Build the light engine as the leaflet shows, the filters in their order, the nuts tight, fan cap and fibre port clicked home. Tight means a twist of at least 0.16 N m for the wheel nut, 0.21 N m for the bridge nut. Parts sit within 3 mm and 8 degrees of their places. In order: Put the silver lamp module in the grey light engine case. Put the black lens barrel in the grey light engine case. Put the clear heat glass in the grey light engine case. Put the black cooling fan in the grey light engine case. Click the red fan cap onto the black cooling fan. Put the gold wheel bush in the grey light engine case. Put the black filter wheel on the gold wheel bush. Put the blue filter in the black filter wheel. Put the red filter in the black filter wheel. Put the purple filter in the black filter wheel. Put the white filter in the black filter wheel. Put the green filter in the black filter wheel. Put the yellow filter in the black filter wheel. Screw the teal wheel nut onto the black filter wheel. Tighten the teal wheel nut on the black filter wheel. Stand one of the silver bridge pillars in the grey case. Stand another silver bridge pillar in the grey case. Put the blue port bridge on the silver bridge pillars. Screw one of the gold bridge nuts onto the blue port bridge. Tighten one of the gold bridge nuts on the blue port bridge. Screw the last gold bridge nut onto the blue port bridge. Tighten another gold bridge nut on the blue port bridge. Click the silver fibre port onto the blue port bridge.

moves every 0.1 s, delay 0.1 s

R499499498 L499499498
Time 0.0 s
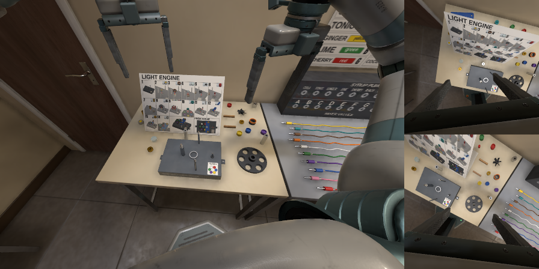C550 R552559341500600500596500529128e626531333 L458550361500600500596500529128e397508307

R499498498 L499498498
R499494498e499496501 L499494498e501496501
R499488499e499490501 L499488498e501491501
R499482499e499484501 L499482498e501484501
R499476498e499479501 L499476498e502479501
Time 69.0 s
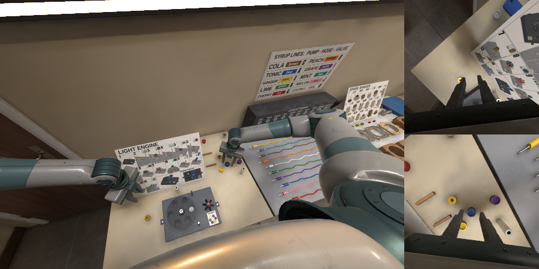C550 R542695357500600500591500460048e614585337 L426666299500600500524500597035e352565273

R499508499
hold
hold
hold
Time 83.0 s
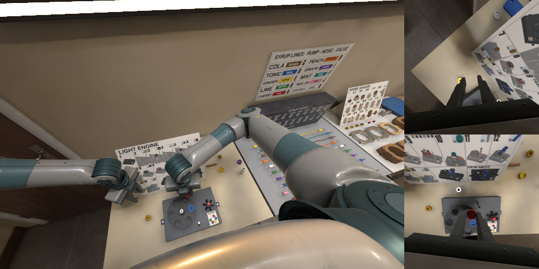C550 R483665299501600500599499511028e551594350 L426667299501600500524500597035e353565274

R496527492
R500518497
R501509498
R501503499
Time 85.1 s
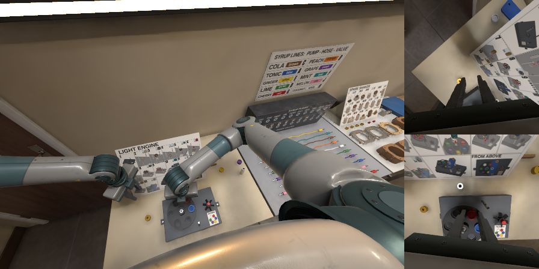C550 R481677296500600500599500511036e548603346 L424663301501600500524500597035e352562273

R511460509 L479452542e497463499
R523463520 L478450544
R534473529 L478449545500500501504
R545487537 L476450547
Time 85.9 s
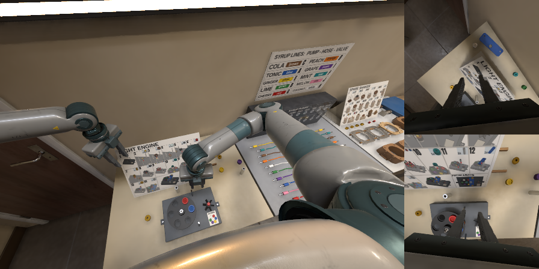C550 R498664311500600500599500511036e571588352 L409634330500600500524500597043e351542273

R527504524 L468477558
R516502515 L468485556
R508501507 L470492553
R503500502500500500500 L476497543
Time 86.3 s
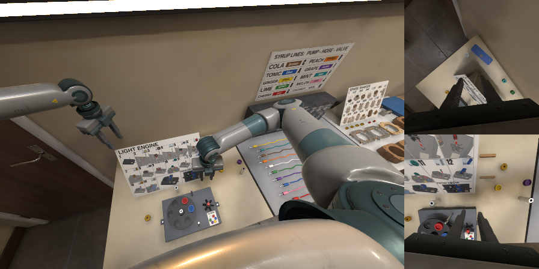C550 R507665320500600500599500511036e585584351 L399626349501600499524500597050e355538278

L483499531
L490499517
hold
hold
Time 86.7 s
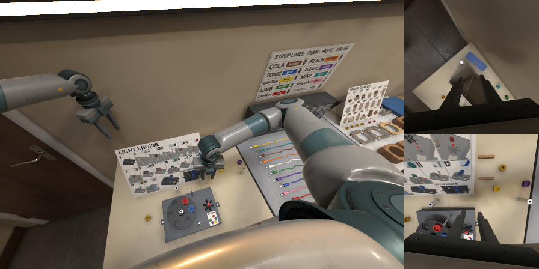C550 R508665321500600500599500511036e586584350 L392625360501600499524500597050e359540284

hold
hold
hold
hold
L501499499
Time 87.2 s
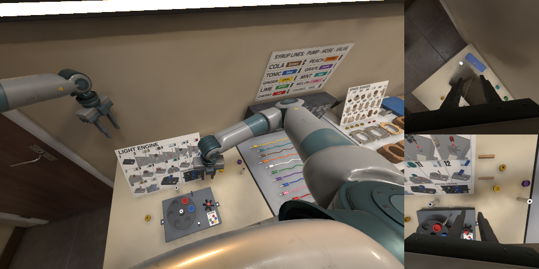C550 R508665321500600500599500511036e586584350 L392625361500600500524500597050e359540284

L500499499
R500499499
L500499498
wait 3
R507503504 L500507497501503500500
R516506510 L499516494501507500500
R530512520 L496531490500513500500
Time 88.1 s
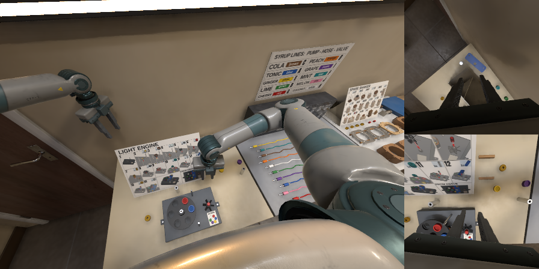C550 R508666321500600500599500511036e586584350 L391626361500600500525500597050e359540284

R541516528500500500505 L493542487500518500500
R551520535 L491552485500522500500e496527497
R557521539 L490558485500524500500e497529496
R560521541 L490561484500525500500e498531497
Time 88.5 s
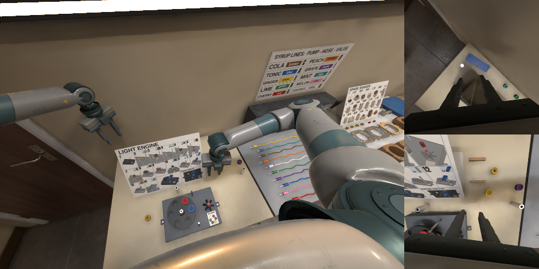C550 R519670329500600500599500511041e600582346 L389638358500600500541500591050e357546282

R562521542500500500507e550484475 L489563483500525500500e497533497
R562521542e544485476 L489563482501525500500e499534496
R562520541e538485477 L490563482501525500500e501533496
R560519539 L490564482501526500500
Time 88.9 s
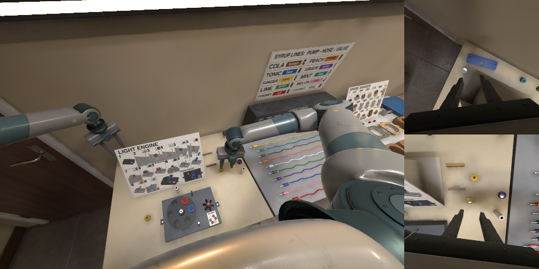C550 R538677343500600499599500511048e616577338 L386658353501600500565500576050e356556280

R558518537 L489563483500525500500
R551518534 L489561483500524500500
R541519528 L490558484500521500500
R526521519 L493548487501514501500
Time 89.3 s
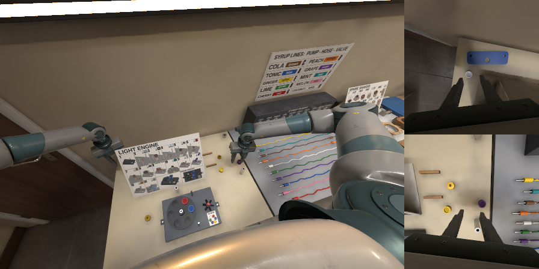C550 R556684356500600499599500511048e626574332 L382679348501600499583499555050e356567279

R513522510 L495535492501508501500
R504516504 L498520496
R501509500 L499510498
hold
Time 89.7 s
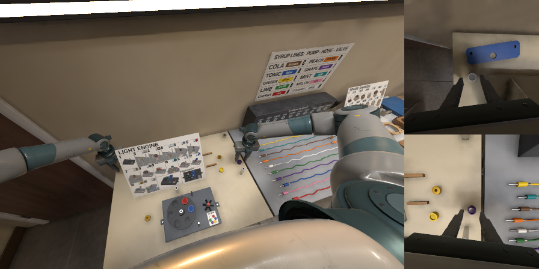C550 R563691361500600499599500511048e627576331 L380692345500600500590500544050e358575279

R500500499 L500500499
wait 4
R499498499 L499499499
hold
hold
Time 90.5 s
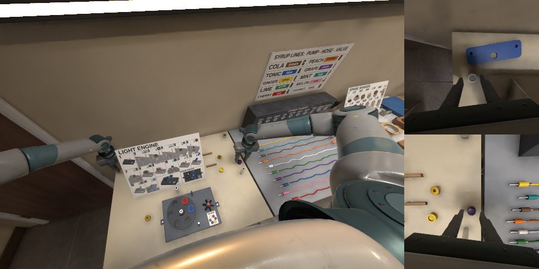C550 R563692361500600500599500511048e627577331 L380693345500600500590500544050e358576279

hold
R500506499 L500499499
R501512499
R501517499
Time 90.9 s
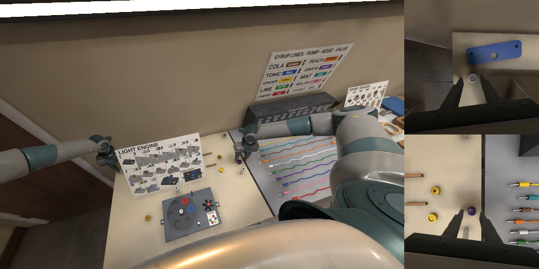C550 R563693361500600500599500511048e626577331 L380693345500600500590500544050e358576279

R500517500
R500513500
hold
R500503499
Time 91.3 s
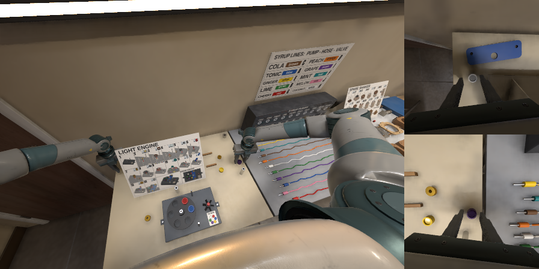C550 R563698361500600499599500511048e625580331 L380693345500600500590500544050e358576279

hold
hold
R500499499501500500474
hold
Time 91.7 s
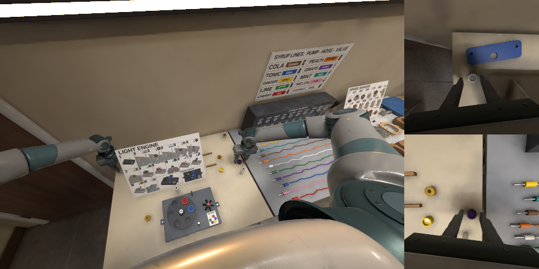C550 R563699361500600500599500511048e624580331 L380693345500600500590500544050e358576279

R500499499
R500499499500500500500
R500498499
R500491499500500500492
R498482498
